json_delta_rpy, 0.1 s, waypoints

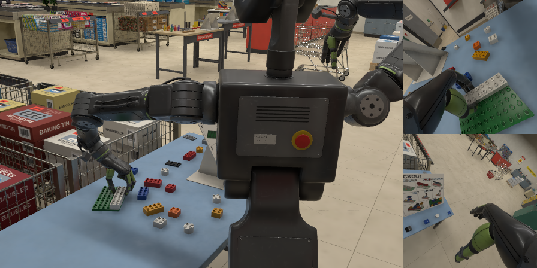R 481 -248 495, 0 0 -100, 100 0 0, 96, tips 15 -12 123, 21 106 124, 4 106 125, -13 107 122, -28 104 102. L 370 475 31, -1 -2 -100, 2 100 -2, 30, tips 15 -22 124, 23 -68 126, 5 -68 125, -10 -43 56, -22 -42 51. Base. Camera -939 169 748, 94 1 -35, 2 -100 2

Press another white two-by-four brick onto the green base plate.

{"right": {"position": {"x": 0.7, "y": -0.2, "z": -0.3}, "rotation": {"roll": 0.1, "pitch": -0.1, "yaw": 0.0}}, "left": {"position": {"x": -1.2, "y": -2.3, "z": 8.3}, "rotation": {"roll": 0.4, "pitch": 0.0, "yaw": 0.1}, "grip": 0.39, "thumb": {"thumb_x": 0.1, "thumb_y": 4.6, "thumb_z": 0.0}, "index": {"index_x": 0.0, "index_y": -6.9, "index_z": 0.0}, "middle": {"middle_x": 0.0, "middle_y": -6.4, "middle_z": 0.0}, "ring": {"ring_x": -0.1, "ring_y": 0.4, "ring_z": 1.0}, "little": {"little_x": 0.7, "little_y": 0.9, "little_z": 0.5}}, "base": {"forward": -0.3, "left": 0.1, "turn_left": 0.0}}
